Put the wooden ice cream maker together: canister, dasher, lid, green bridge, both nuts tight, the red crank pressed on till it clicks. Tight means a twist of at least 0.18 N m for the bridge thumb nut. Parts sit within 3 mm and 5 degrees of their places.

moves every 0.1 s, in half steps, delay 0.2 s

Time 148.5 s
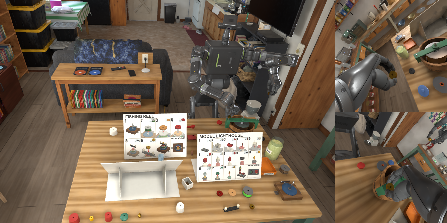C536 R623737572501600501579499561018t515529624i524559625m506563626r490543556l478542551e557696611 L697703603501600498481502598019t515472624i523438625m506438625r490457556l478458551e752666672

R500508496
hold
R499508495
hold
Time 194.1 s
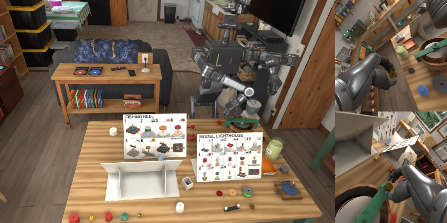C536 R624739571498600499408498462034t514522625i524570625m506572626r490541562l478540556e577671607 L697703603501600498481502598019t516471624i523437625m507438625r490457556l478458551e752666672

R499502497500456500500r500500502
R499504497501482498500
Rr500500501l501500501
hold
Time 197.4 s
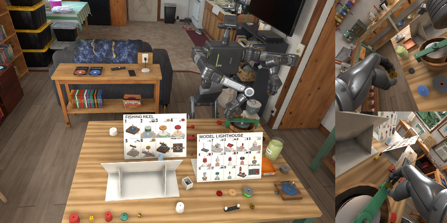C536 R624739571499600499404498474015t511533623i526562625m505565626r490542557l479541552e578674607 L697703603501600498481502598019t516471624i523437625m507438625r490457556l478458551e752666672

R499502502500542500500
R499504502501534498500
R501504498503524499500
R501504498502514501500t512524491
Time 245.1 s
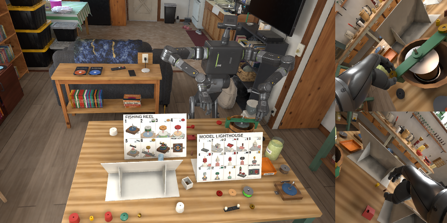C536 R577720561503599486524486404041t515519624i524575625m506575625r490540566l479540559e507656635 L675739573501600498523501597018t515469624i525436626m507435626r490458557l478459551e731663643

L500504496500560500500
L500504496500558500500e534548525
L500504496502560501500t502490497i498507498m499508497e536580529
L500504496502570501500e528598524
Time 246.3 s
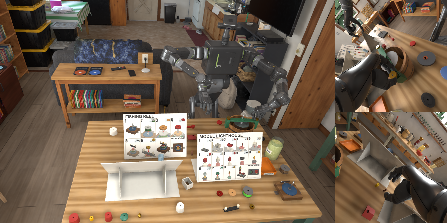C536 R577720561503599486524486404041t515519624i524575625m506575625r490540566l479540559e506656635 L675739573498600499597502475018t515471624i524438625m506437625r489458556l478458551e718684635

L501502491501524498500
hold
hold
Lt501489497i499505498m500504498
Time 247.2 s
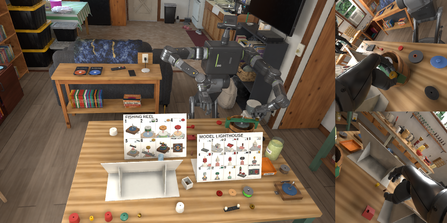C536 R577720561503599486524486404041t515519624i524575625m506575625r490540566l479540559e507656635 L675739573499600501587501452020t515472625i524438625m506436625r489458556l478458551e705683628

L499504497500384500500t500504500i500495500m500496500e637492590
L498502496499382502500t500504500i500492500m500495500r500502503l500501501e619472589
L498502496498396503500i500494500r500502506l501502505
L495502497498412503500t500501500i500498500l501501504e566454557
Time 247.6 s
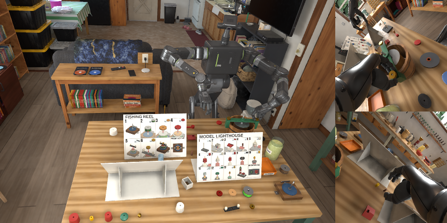C536 R577720561503599486524486404041t515519624i524575625m506575625r490540566l479540559e507656635 L675739573500600500600500508026t515475625i524434625m506433626r489458556l478458551e725683639

L495502497499422502500l500500504
L496502495499426502500m501500500r500500502l500501504
L498502496500430500500r500500502e525454524
L498504496500430500500l501501503
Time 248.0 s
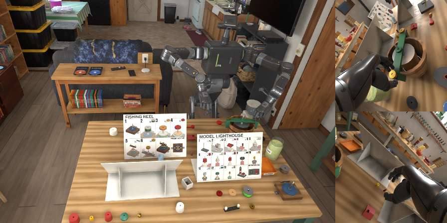C536 R577721561503599486524486404041t515519624i524575625m506575625r490540566l479540559e507656635 L675739573500600499576501565033t515477625i524429625m506429626r490460562l478460555e735675646

L498502496500426500500r500500502
L498502496500418500500r500500502
L497500493500410500500
L497502493500398500500
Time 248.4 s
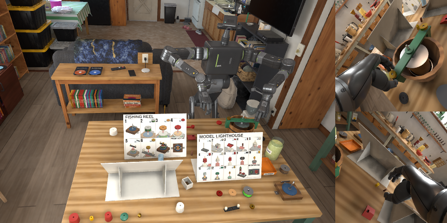C536 R577720561503599486524486404041t515519624i524575625m506575625r490540566l479540559e507656635 L675739573500600499539501592033t515477625i524429625m507429626r490460564l479461559e735670646

L498502492500388500500e461508467
L497504493498378499500
L498502492499374497500
L499506495501374498500e425516454
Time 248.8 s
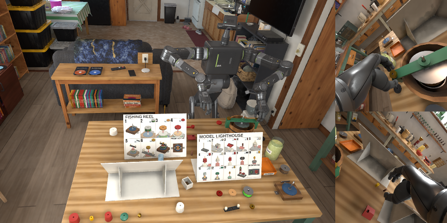C536 R577720561503599486524486404041t515519624i524575625m506575625r490540566l479540559e507656635 L674739573500600499476501597033t515477625i524429625m507429626r490460565l479461560e728672640

L500504496503374499500
L499504497503376499500e423506465
L498504496503376499500e422488471
L496502495504390498500
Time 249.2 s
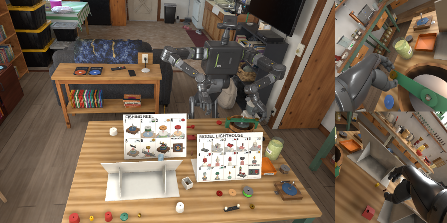C536 R577721561503599486524486404041t515519624i524575625m506575625r490540566l479540559e507656635 L675739572501600498413501549033t515477625i524429625m507429626r490460565l479461560e711676630

L497502493503410499500e453498485
L496506495503444499500
L499504495500474500500
hold
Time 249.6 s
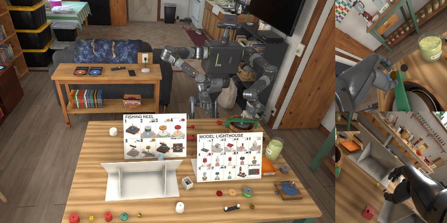C536 R577721561503599486524486404041t515519624i524575625m506575625r490540566l479540559e507655635 L674739573501600501402501479033t515477625i524429625m507429626r490460565l479461560e693676624

L499504495
hold
hold
Lt500498500i500501500m500503500
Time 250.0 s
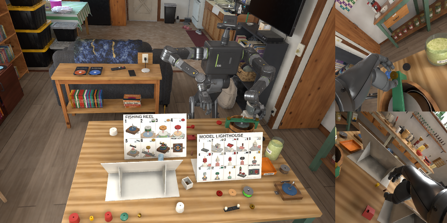C536 R577720561503599486524486404041t515519624i524575625m506575625r490540566l479540559e507656635 L675739573501600500405501467033t515477625i524429625m507429626r490460565l479461560e691677624

L498504492501502498500t500494500i500505500m500506500
L498504492m500506500
L498504492500504500500t500495500i500505500m500506500
Lt499500500i500505500m500506500
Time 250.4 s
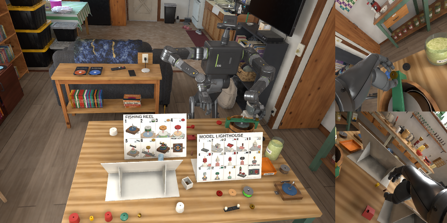C536 R577720561503599486524486404041t515519624i524575625m506575625r490540566l479540559e507656635 L674739573501600501405501468029t515475625i524431625m507432626r490460565l479461560e690677624

L498504492500504500500t500501500i500505500m500501500
Li500505500
L495504492500504500500t500497500i500501500m500503499
L495504492500506500500t501487497i499505498m499508497r500500499l500500499
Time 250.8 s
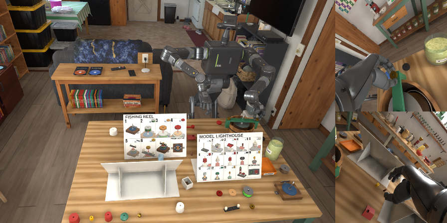C536 R577720561503599486524486404041t515519624i524575625m506575625r490540566l479540559e507656635 L675739573501600500405501470022t515474625i524437626m507437626r490460565l479461560e691677624

L495504492500514500500t502479493i498509496m499512495r500500497l501500497
L497504493501530498500t502478492i498511496m499513494
L496502495501548498500t501479493r500500497l501499497e565472516
L498502496500570500500r500500497l501499497
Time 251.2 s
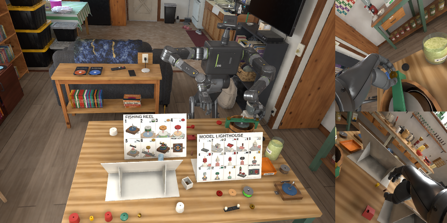C536 R577720561503599486524486404041t515519624i524575625m506575625r490540566l479540559e507656635 L674739572501600500403501474018t516471624i524438625m506437626r490460564l479461558e692676624

L498502496502584501500
L498502496502594501500t500478492i498511496m500513494r500499497l500500498e598466531
L498502496500598500500t500477492i498512496m500514494l500500498
L498502496500598500500r500499497l500500498e603468546
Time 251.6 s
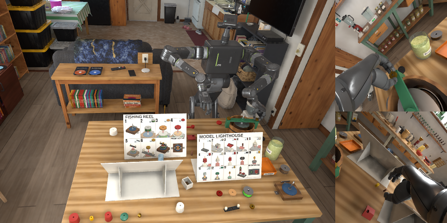C536 R577720561503599486524486404041t515519624i524575625m506575625r490540566l479540559e507655635 L674739572502600500401502515017t516470624i524438625m506438625r490460560l479460555e700672626

L498502496500598500500i498511496l500499498
L498502496500598500500t501474490i498512495m498515493r500499498e597472556
L499502497500600500500t501473489l500499499
L499502497500600500500t501473490i498512496r500499499l500499499
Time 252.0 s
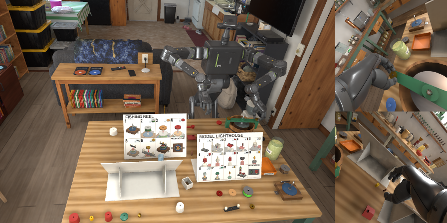C536 R577720561503599486524486404041t515519624i524575625m506575625r490540566l479540559e507656635 L674739572501600499430502571017t516471624i524439625m507437625r490459557l479460552e715668631

L499502497500598500500r500499499e581488563
L499502497500596500500
L499502497502594501500
L500502496502584501500e537470539
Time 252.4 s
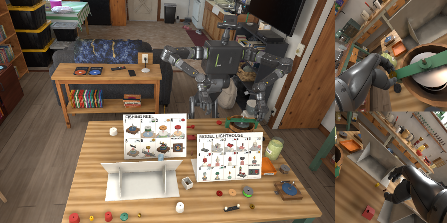C536 R577720561503599486524486404041t515519624i524575625m506575625r490540566l479540559e507656635 L674739573501600498488502599017t516470624i523438625m505438625r490458556l478458551e728665640

L500502496502570501500
L500502496500562500500
L501502494500558500500e531528526
L501502494500560500500e537560527
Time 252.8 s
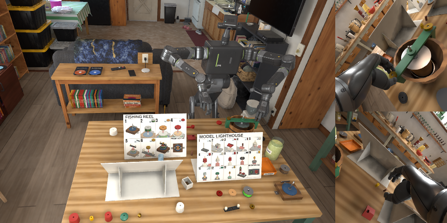C536 R577721561503599486524486404041t515519624i524575625m506575625r490540566l479540559e507656635 L674739573500600499543501590017t516470624i523439625m505437625r490457556l478458551e732661644

L501502494502562501500e531580526
L501502494500570500500t499474490e517586518
L501502494500584500500
L501502494500594500500
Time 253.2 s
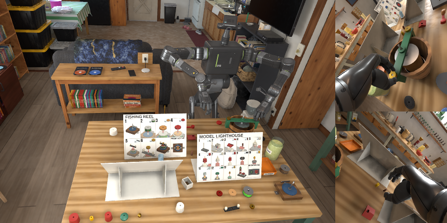C536 R577720561503599486524486404041t515519624i524575625m506575625r490540566l479540559e507656635 L674739573499600499574501567017t516470624i523439625m505438625r490457556l478458551e734670645

L500502493500596500500
L500502493500588500500
L500502493500576500500
L499502495501560498500
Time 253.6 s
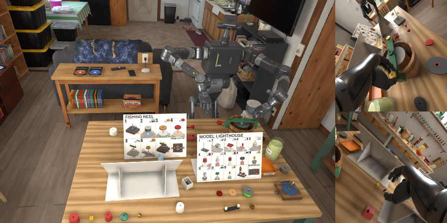C536 R577720561503599486524486404041t515519624i524575625m506575625r490540566l479540559e507656635 L674739573498600499599502516017t516470624i523438625m505438625r490457556l478458551e727682640

L499502495501542498500t495474490i498514495
L499502495501524498500
hold
hold
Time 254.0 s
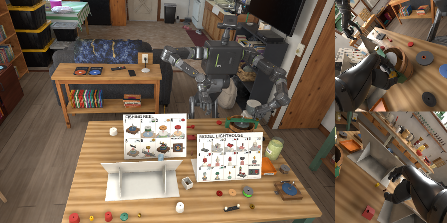C536 R577721561503599486524486404041t515519624i524575625m506575625r490540566l479540559e507656635 L674739573498600500597502476016t519470624i523438625m505439625r490457556l478458551e715683633

Lt493474490m501513494
hold
L500502493500504500500t496482494i499510497m500509496
Lt498494499i500503499m499503499
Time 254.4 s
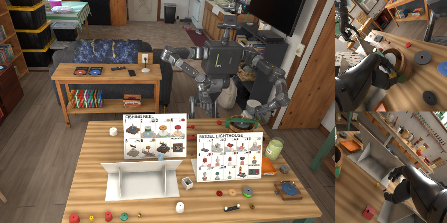C536 R577720561503599486524486404041t515519624i524575625m506575625r490540566l479540559e507656635 L674739573498600500596502472016t519470624i523438625m505439625r490457556l478458551e714683632

Lt500501500i500499500m499500500
Li500499500m500499500
Lt499502500i500498500m500498500
Lt499502500i500498500m500498500
